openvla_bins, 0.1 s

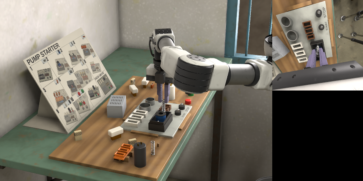R 97 30 1591, 3 91 41, 93 12 -35, 12. Camera 791, -3 -91 -41

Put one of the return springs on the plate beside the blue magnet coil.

128 131 129 128 128 128 16
